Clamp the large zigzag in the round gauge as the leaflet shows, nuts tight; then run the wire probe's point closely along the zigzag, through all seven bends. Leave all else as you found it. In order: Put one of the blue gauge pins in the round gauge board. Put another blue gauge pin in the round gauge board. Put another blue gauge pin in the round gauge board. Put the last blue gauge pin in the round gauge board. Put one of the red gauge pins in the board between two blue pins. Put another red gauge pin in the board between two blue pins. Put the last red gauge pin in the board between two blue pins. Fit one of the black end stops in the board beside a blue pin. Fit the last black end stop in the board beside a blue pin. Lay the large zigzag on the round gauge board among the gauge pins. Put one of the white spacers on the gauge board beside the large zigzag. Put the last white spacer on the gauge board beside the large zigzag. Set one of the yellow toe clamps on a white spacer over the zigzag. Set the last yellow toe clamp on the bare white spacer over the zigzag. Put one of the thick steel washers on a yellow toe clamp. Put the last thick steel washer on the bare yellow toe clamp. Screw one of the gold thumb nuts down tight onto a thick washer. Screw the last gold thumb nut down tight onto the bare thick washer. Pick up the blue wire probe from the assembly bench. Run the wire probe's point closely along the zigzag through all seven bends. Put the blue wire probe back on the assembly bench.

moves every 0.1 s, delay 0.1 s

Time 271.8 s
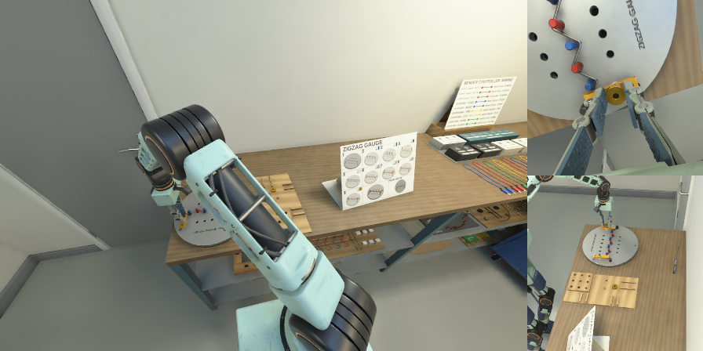C543 R413654358499600500502500400027e470536311

R497498504501554501500
R497498505501554501500
R498498506501553501500e488503485
R498498507502553501500e488503485
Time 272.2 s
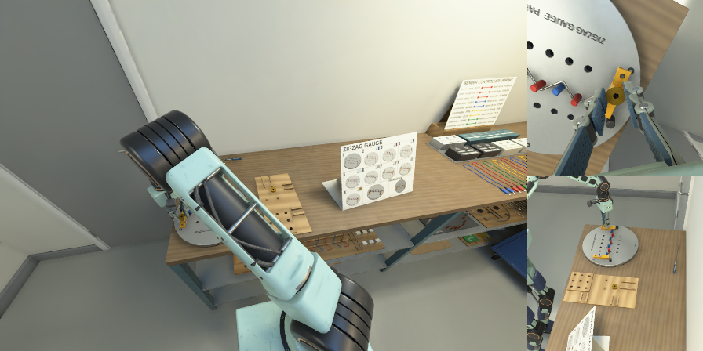C543 R413654357499600499428499430027e466537306

R498497507502554501500e490503487
R499497508502554501500
R500497508502554500500
R500497508502554500500
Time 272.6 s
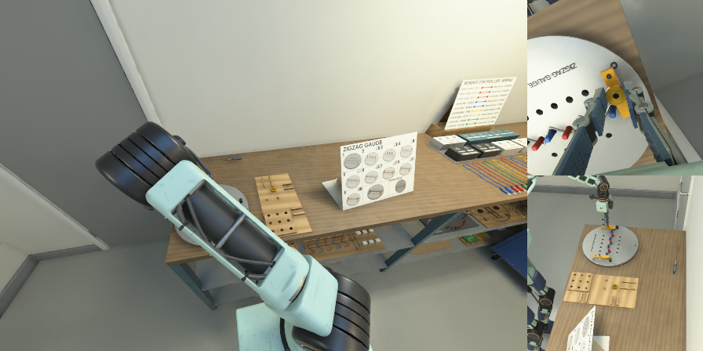C543 R413654357499600498401499515027e460539299

R501497508502554500500
R501496508502554500500
R502496508502552500500
R502496507502541500500
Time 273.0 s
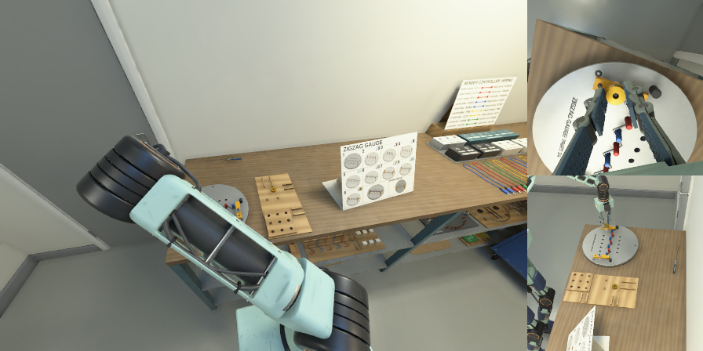C543 R412655357498600498443500582027e457541294

R503496507502529499500e493505490
R503496507502525499500
R503495506502524499500
R503495506502523499500
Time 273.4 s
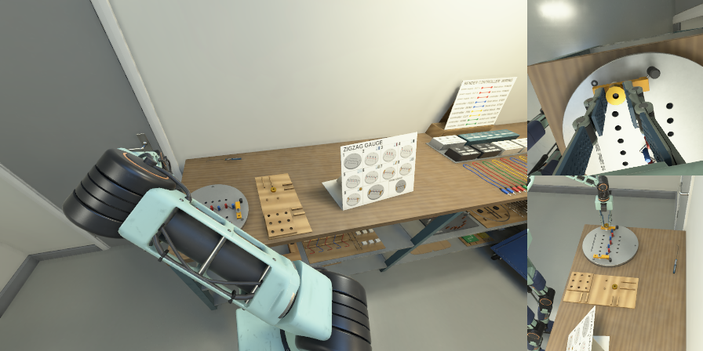C543 R412655357498600499476501597027e455543292

R503495506501523500500
R503495506501523500500
R503495505501523500500
R503495505501523499500
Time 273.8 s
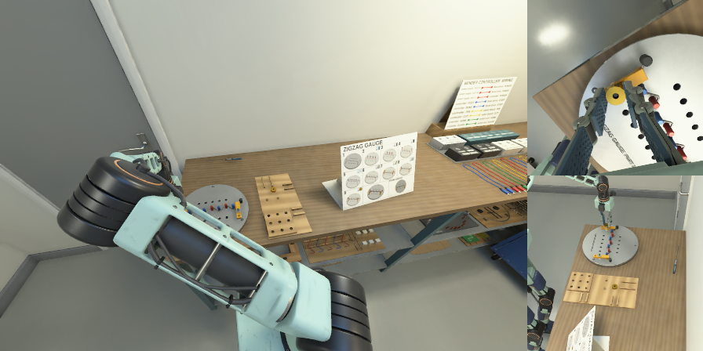C543 R412655357498600499511501599027e453545290

R503495505501524499500
R503495504501524500500
R503495504501523500500
R503495504501523500500
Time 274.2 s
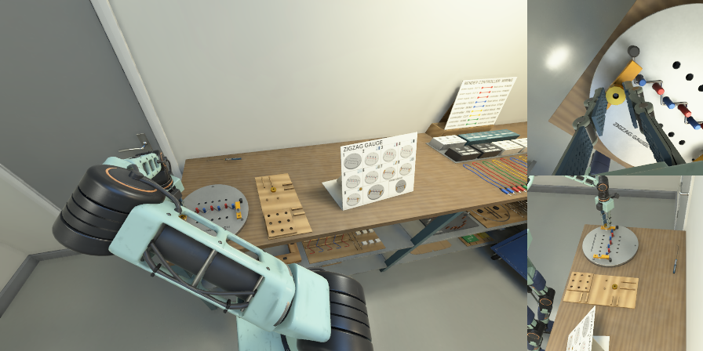C543 R413655357498600499546501589027e452547288

R502495504501523500500e495506493
R502494503501523500500
R502494503501523500500
R502494503501523500500
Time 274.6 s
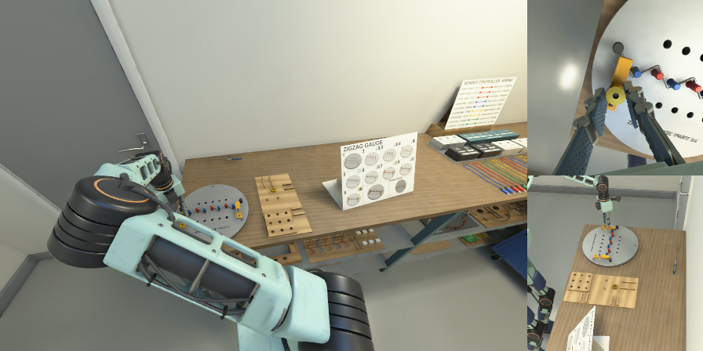C543 R413655357498600500574501567027e450549285

R502494503501522500500
R501494503501513500500
R501494502
hold
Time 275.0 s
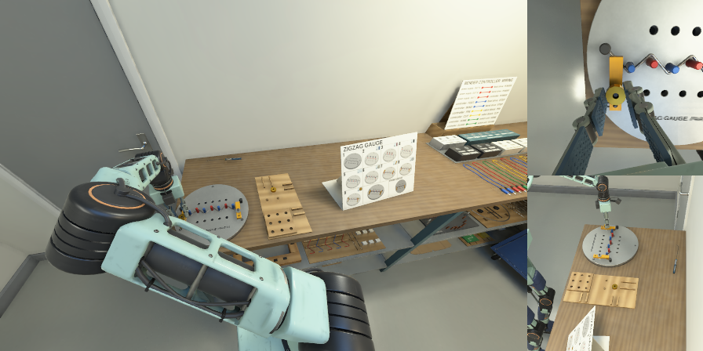C543 R413655358499600500588501547027e448551284

hold
R501499500500500500500
hold
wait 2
R501498500500500500512
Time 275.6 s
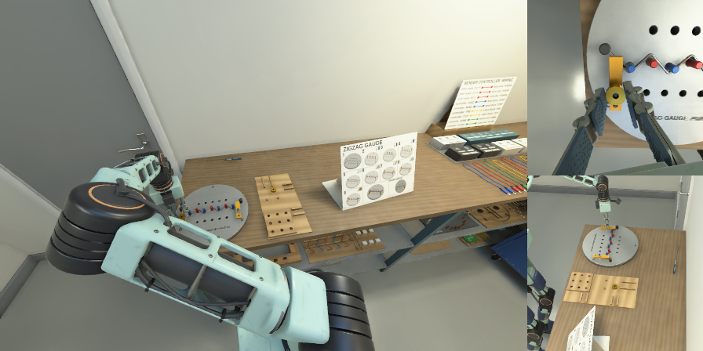C543 R413655358499600500588501547027e448551284

R501496501
R500496502
hold
R500500500
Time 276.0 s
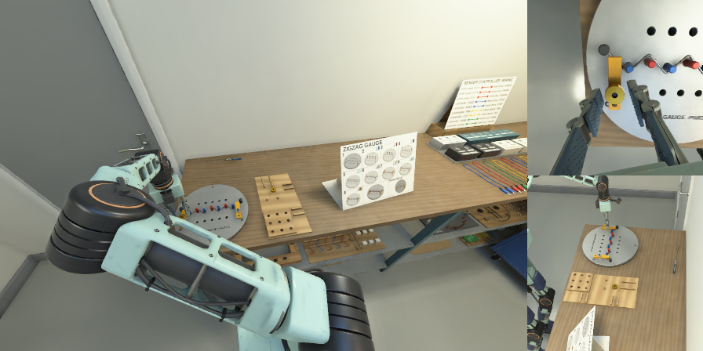C543 R413654358499600500589501546039e448550284

hold
hold
R500500500500489500500
R500500500501476500500
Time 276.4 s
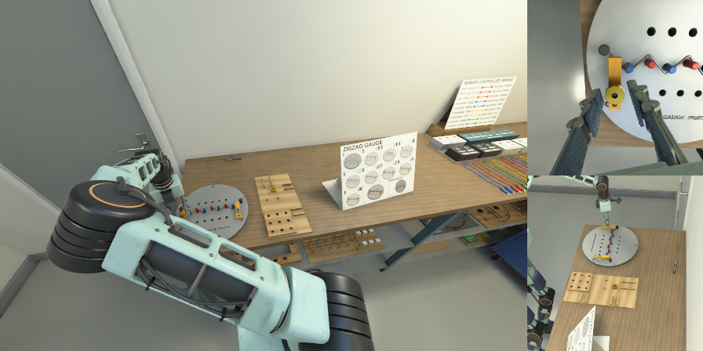C543 R413654358499600500587501549039e448550284

R500500500501463499500
R500500500500454499500
R500500501500451499500
R501500500500449499500e507492508
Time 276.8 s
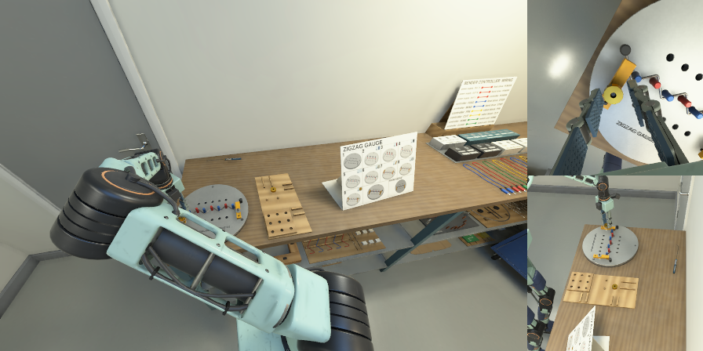C543 R413654358499600500545500589039e451547287

R500500500500449499500
R501500500500451499500
R501500501500461500500
R501500501500473500476
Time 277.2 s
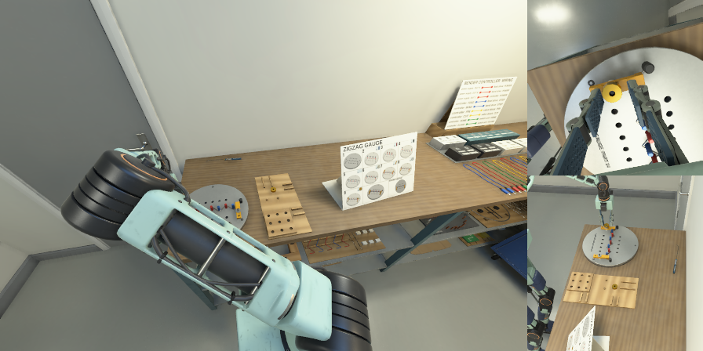C543 R413654358499600500472499596039e454543291

R501500500500484500500
R500500500500493500500
hold
hold
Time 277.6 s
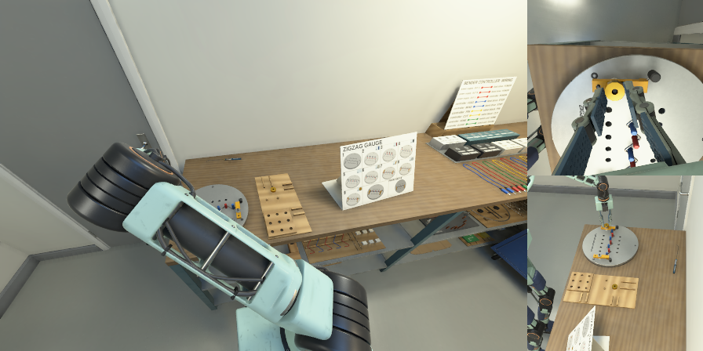C543 R413654358499600500452500588028e456542293

hold
hold
R499499504501512501500
R499499504501523501500
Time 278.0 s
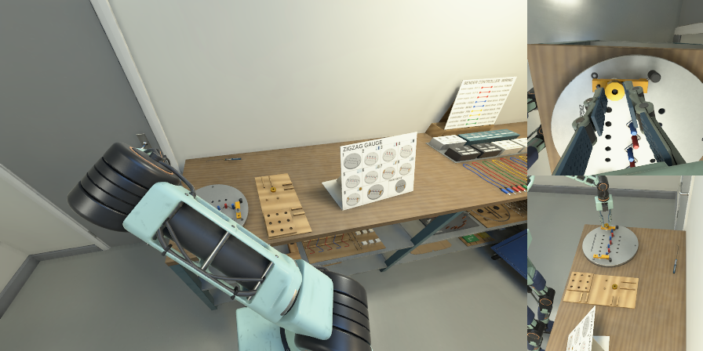C543 R413654357499600499454500589027e456542293

R499499505501527500500e493507492
R499499505501528500500
R498499505501528501500
R498499505501527501500
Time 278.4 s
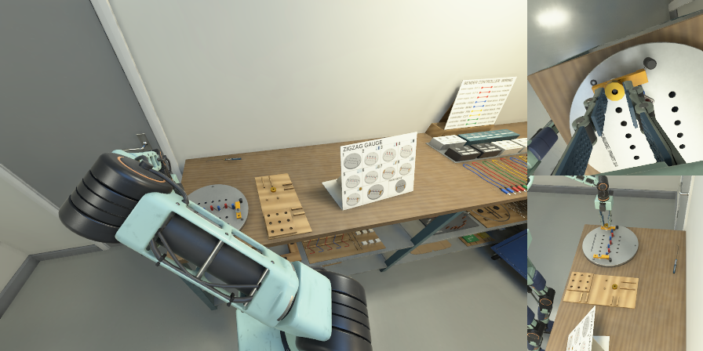C543 R413654357500600499491501600027e454544291

R498499505501521501500
R498499505502515501500
R500501501500496500500
hold
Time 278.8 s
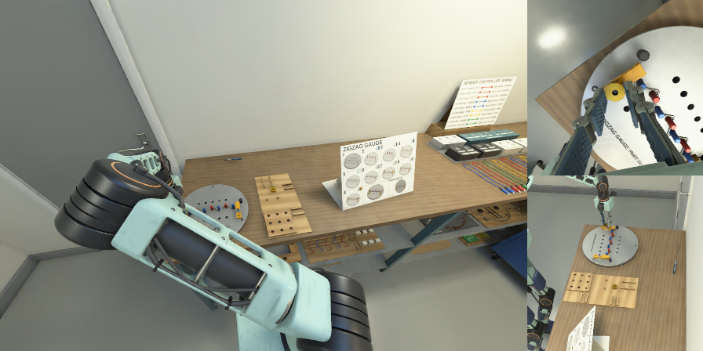C543 R413654357499600499513501599028e452545289

hold
hold
hold
R501500501500509500500
R501500501500515500500
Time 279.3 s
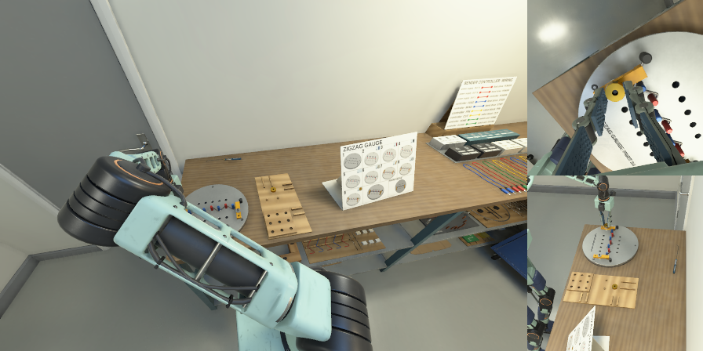C543 R413654357499600499505501600027e453545290

R500500501501513500500
hold
R500500501
hold
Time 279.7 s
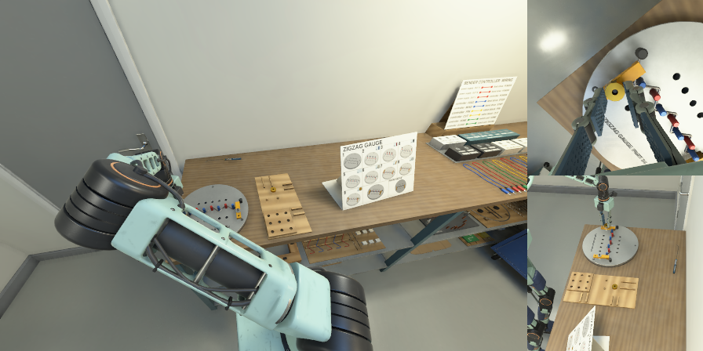C543 R413654357499600499519501598028e452545289

R500500501500502500510
R500500501500502500508
hold
hold
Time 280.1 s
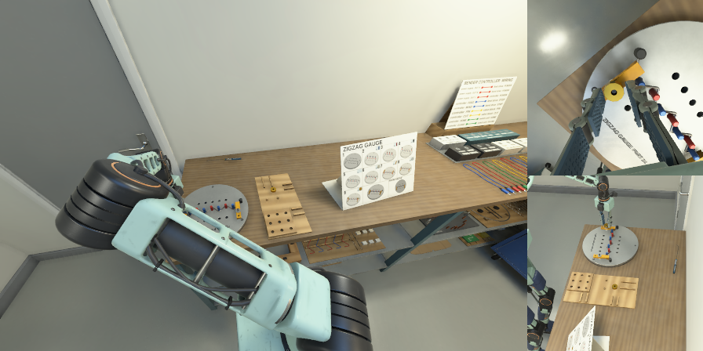C543 R413654357499600499520501598037e452545289

hold
R505495502
R510491504500499500500
R512492505500496500500
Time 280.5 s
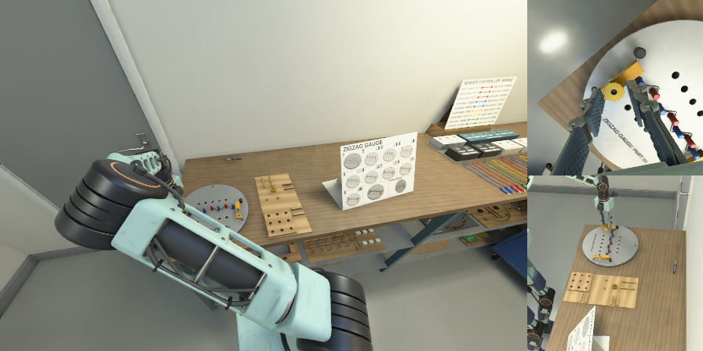C543 R414653357499600499520501598036e453545289

R511496505500492500503
R512499506500488500500
R516500508500484499500
R526499513500478499500
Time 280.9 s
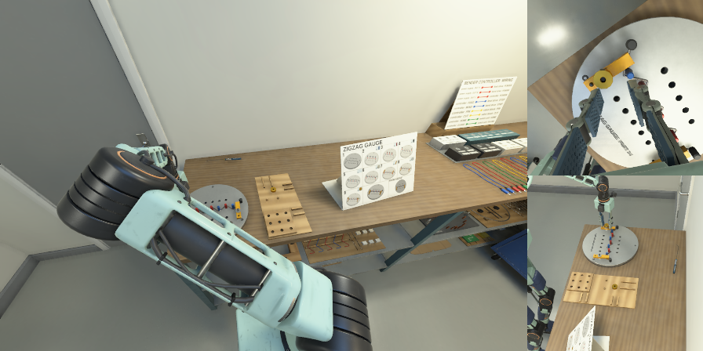C543 R419651360499600499509501600039e455541291

R536499517500474500500
R543500520500471500500
R545500522500469500500e520488521
R545500522499468500500e521490521
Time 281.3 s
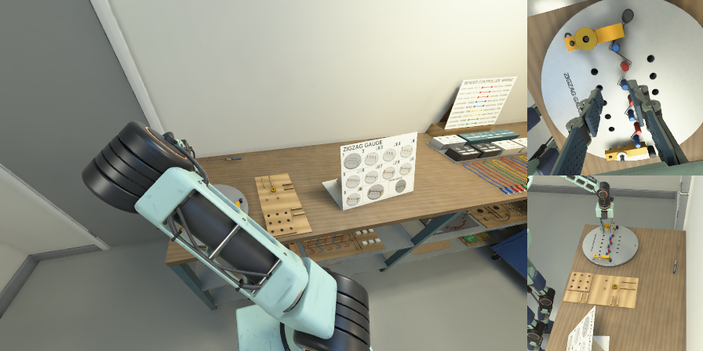C543 R434651367499600500471500596039e462536298

R546500522499468500500
R545500522500469500500
R546499522500469500500
R546499522500468500500
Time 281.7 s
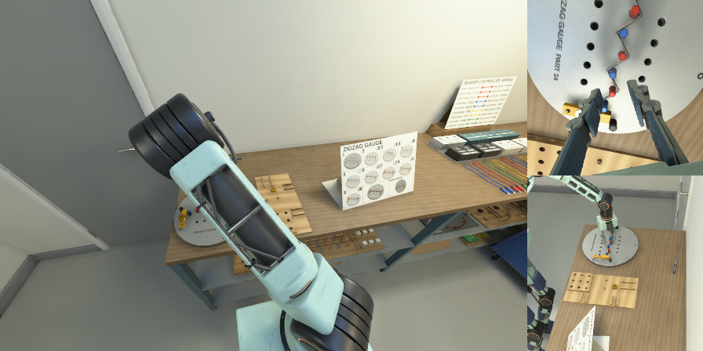C543 R453651377499600499429500571039e472531308

R546500522500467499500
R545500521500468499500
R545500521500469500500
R545500522500469500500
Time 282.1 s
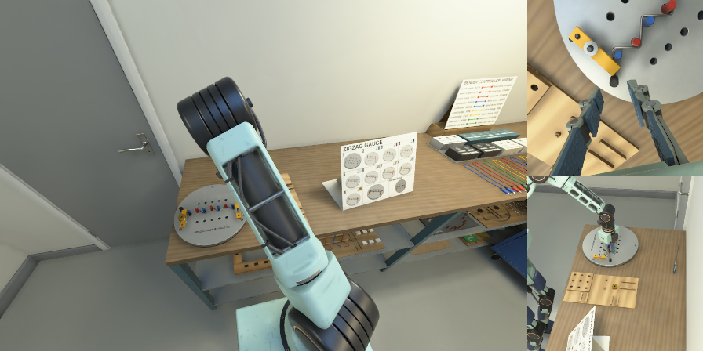C543 R474650388500600499404500529039e485529318

R546500522501468500500
R545500522501469500500e527502517
R543499521500470500500e526504517
R534500516500475500500e522504514
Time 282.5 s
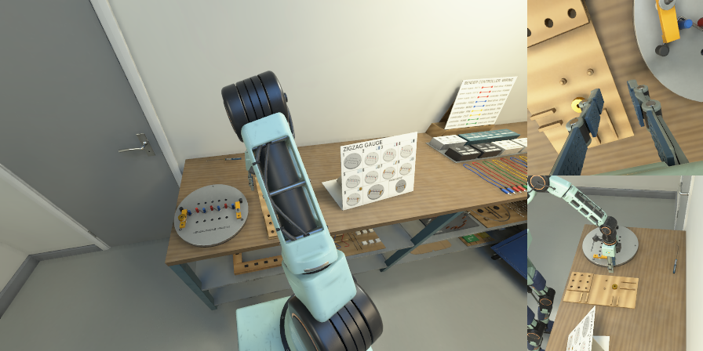C543 R494650398499600500402499482039e498529326

R524500512500480500500
R515501507500483500500
R511503505500486499500
R511509505501492500500
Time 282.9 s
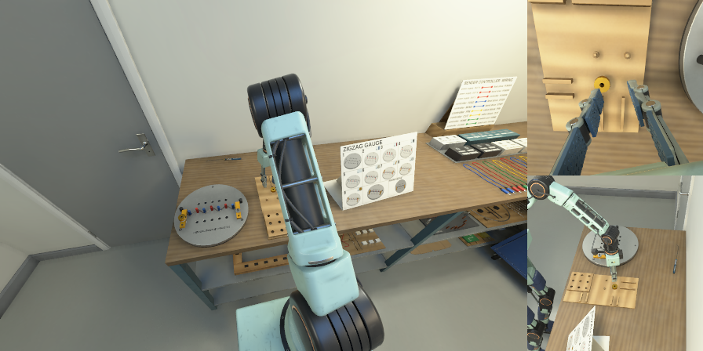C543 R505650404499600500413499450039e506531331

R513515506
R510518505500500500500
R504516502
R500509500
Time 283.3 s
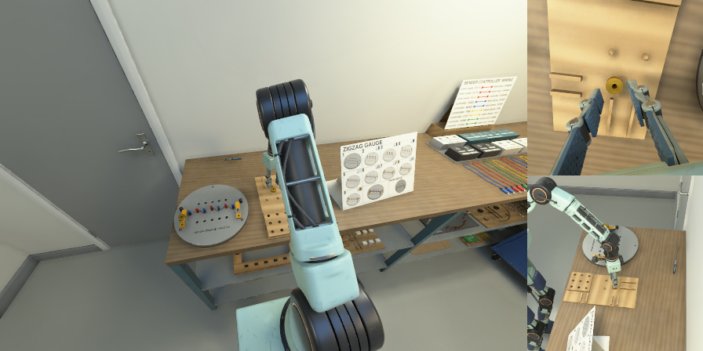C543 R510656406499600500417499444039e509534335

hold
hold
R500506500
R500513500
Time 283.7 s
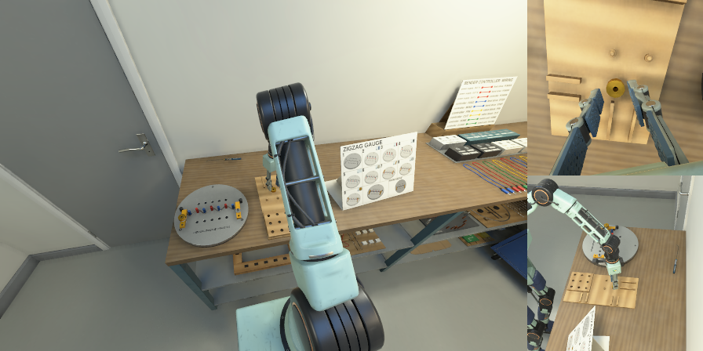C543 R510659406499600500417499444039e509536336

R500516501
R500513501500500500477
R500507500
R500502500
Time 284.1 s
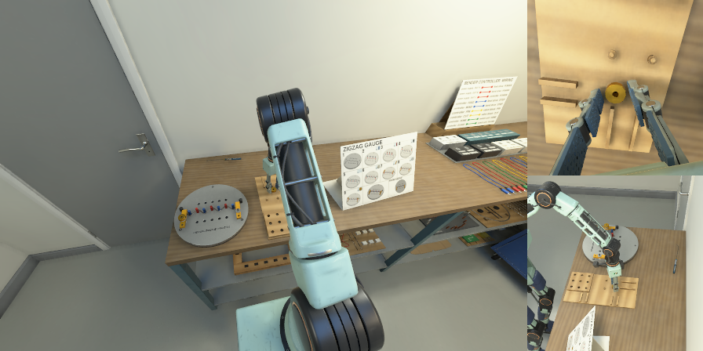C543 R510664406499600500417499444039e509539338

hold
hold
hold
R500499500
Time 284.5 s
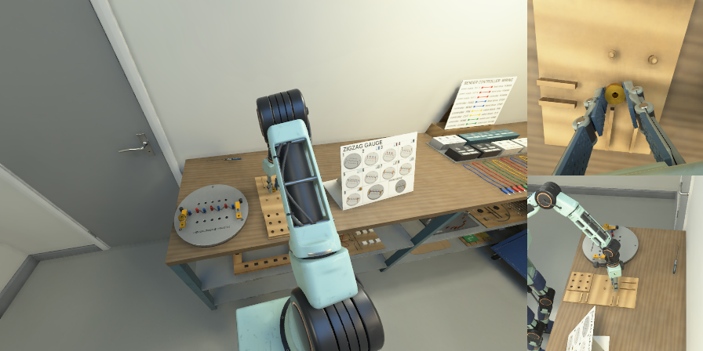C543 R510665406499600500417499444027e509539338

R500492500
R500482500
R498471498
R495467495
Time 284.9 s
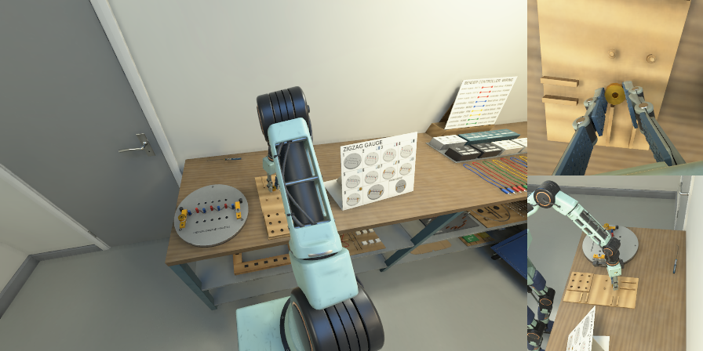C543 R510661406499600500417499444027e509537337

R493474494500496500500
R493485494500491500500
R493493494500481500500
R492496493499471500500
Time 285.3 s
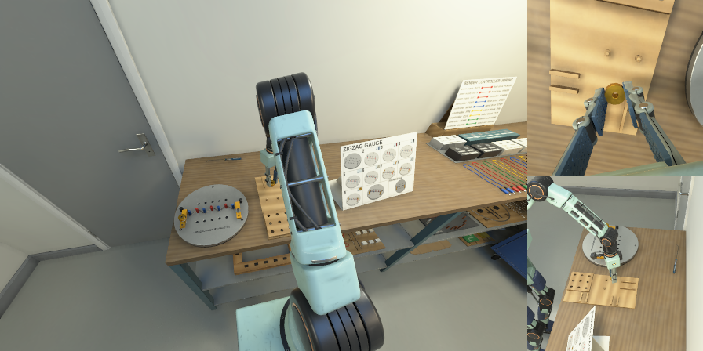C543 R508650404499600501421500439027e509530331

R490496491500465500500
R487497489500461500500
R486498487500461500500e502493494
R484500486500460500500
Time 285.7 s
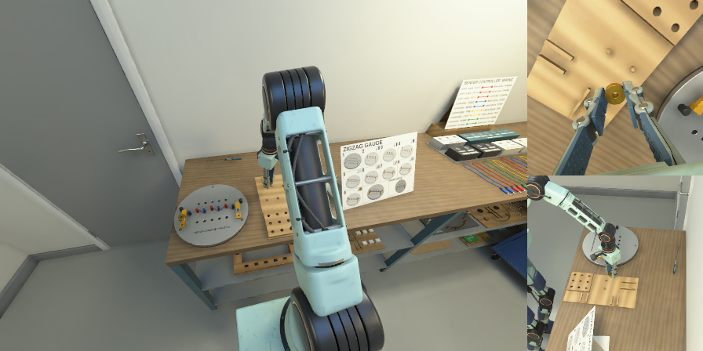C543 R503648400499600501461500408027e512527329

R483501485500460500500
R484500485499460500500
R484499486499460500500
R484500486500460500500
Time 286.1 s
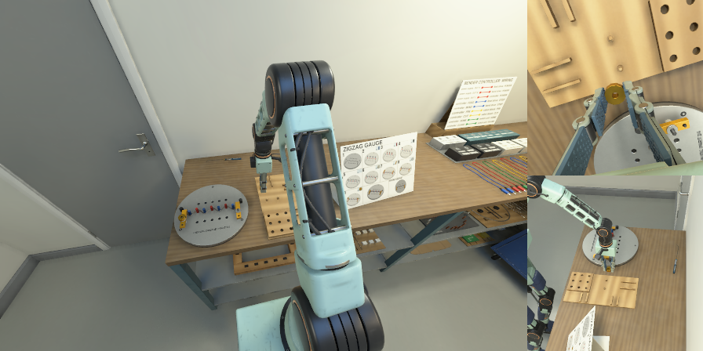C543 R496648393499600500522501402027e513524326

R483500485500460500500
R484500485500460500500
R484500485500460500500
R484500486500461501500
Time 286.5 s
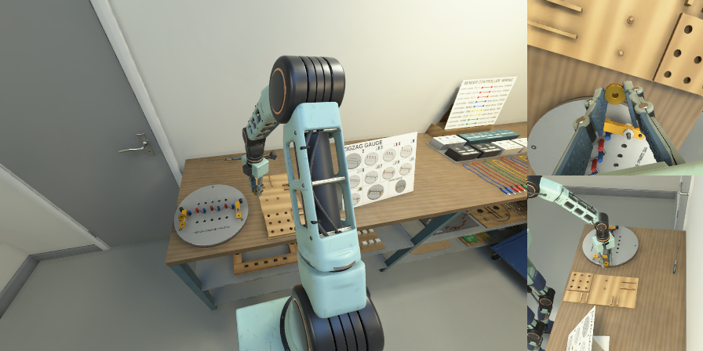C543 R489648387500600501574501433027e515522325

R483500486499461500500
R484499486499460500500
R483500485500460500500e501498497
R484500485500460501500e500498497
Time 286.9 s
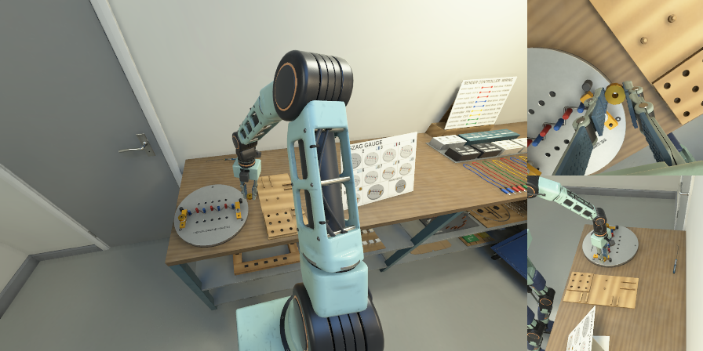C543 R482648380500600500599500488027e518521324

R484500485500461500500e503499500
R484500485500461500500e512503505
R486501487499463500500e520507511
R490501490499467500500e522510513
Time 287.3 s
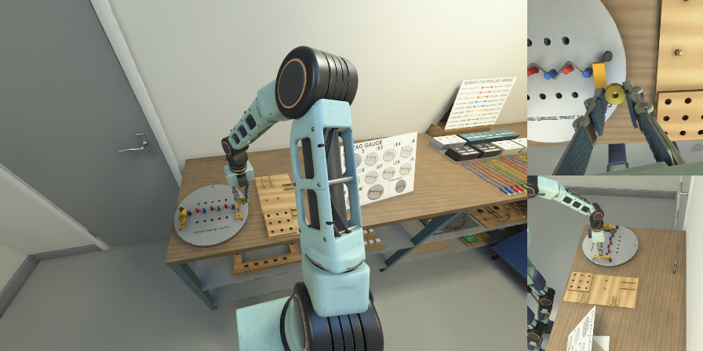C543 R474648373500600501585500553027e522521325

R492501494500475501500e518509511
R495503496500485501500e515510511
R496507496500493500500e511512512
R496511497e507512511
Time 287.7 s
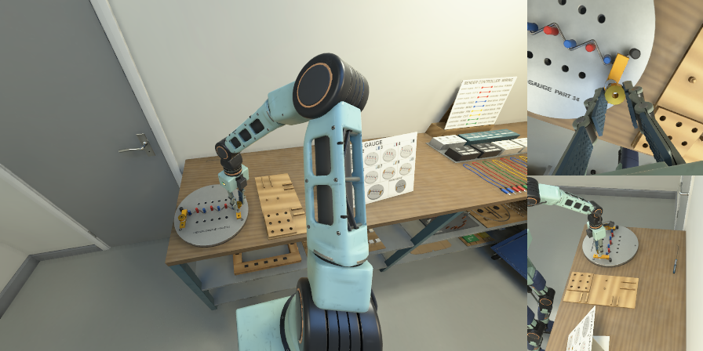C543 R471649371499600501564500577027e527525329

R497508498e503508507
hold
hold
hold
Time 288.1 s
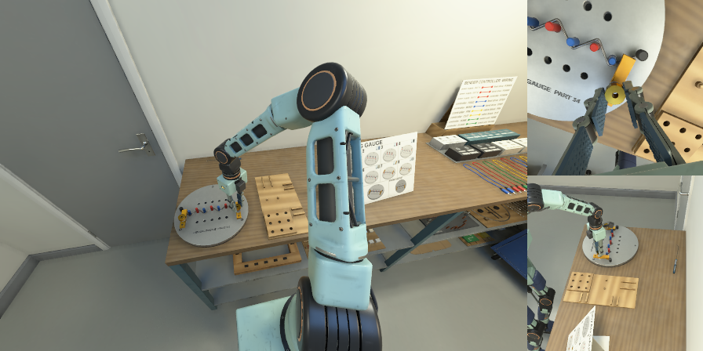C543 R470652370499600501562499578027e529528332

hold
hold
R500501499e505504503
R500503499e507506506
R501505500e505506506
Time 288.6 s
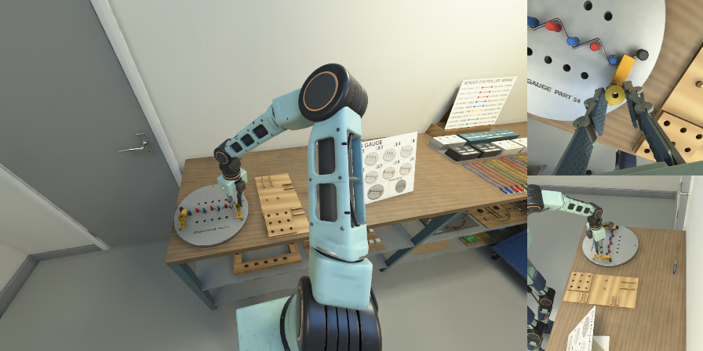C543 R470652370499600501562499578027e530529333

R500505500e502505504
R500505500500499500500e500504502
Re499501501
R500500500500500500500
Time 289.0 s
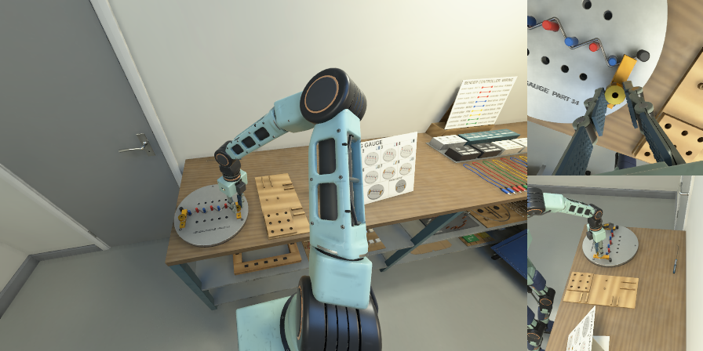C543 R470653370499600501562499579027e531531335

hold
hold
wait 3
R501500500500511500500
R501500500500524500500
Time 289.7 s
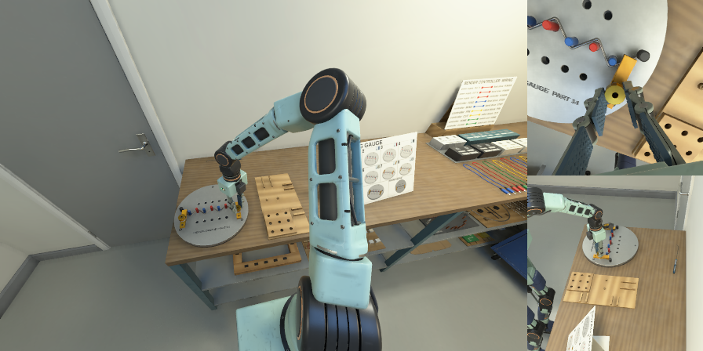C543 R470654370499600501563499577027e531531335

R501499500500537500500
R501499500500547500500
R501499500500551500500
R501499500500552500500
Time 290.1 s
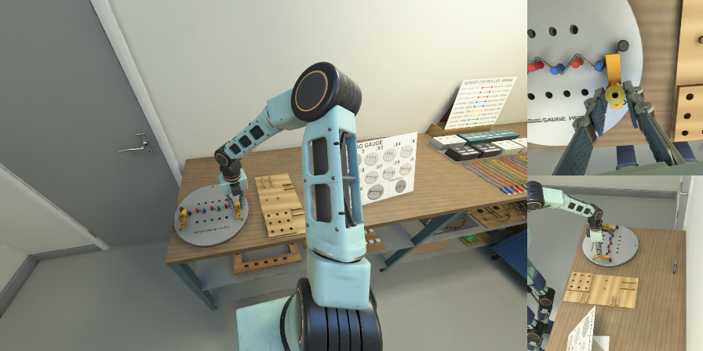C543 R470654370499600501596500528027e527528332

R501499500500552500500
R501499500500552500500
R501498500500552500500
R501498501501551500500
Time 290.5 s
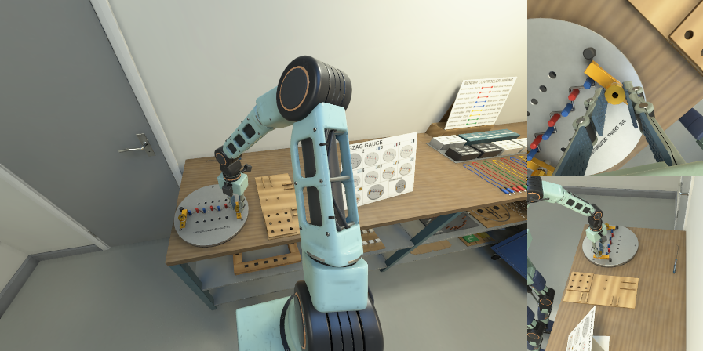C543 R470654370499600500587501451027e520524328

R501498501501551500500
R501498501501552500500
R501498501501551500500
R501498501501552500500
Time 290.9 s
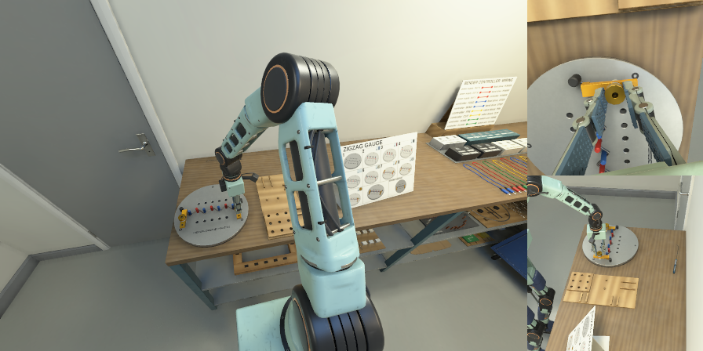C543 R470654369499600500527500404027e513522324

R501497501501551500500
R501497501501551500500
R501497501501552500500
R501497502501552500500
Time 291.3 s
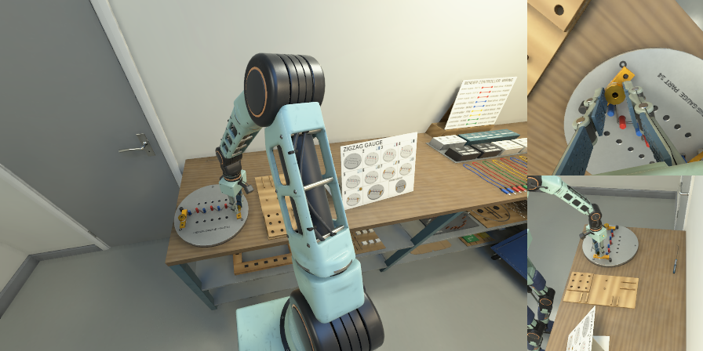C543 R470654369499600500451500413027e507521320

R501497502501551500500
R501497502501552500500
R501496502501551500500
R501496502501551500500
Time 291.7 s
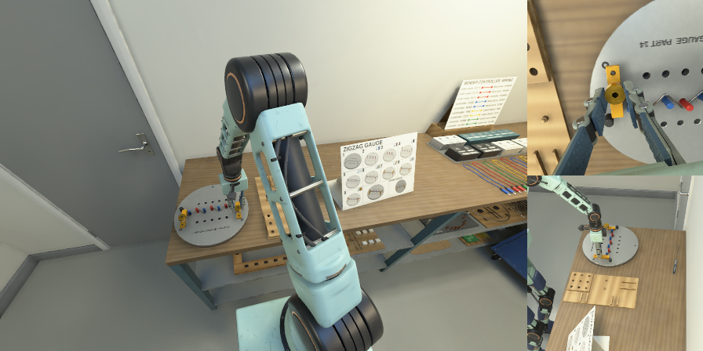C543 R470655369499600500404499473027e500520317

R501496502501551500500
R501496502501551500500
R501496502501552500500
R501495503501552500500
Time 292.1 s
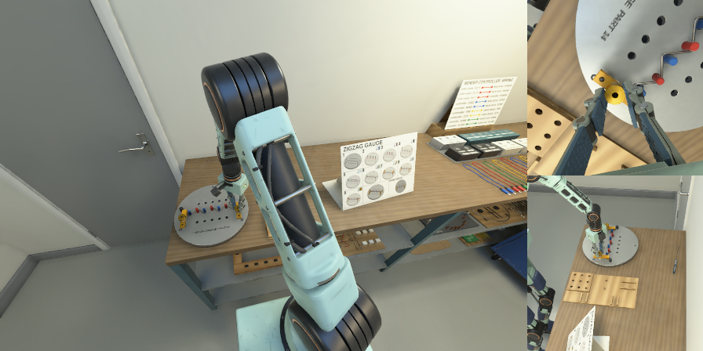C543 R470655369499600500418499557027e492521312

R501495503501552500500
R501495503501551500500
R501495503501551500500
R501494503501552500500
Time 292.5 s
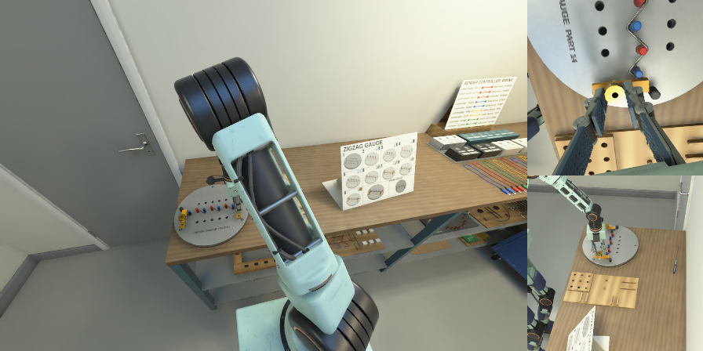C543 R470655369499600500483500599027e485522309

R501494503501552500500
R501494503501552500500
R501494503501551500500
R501494504501552500500
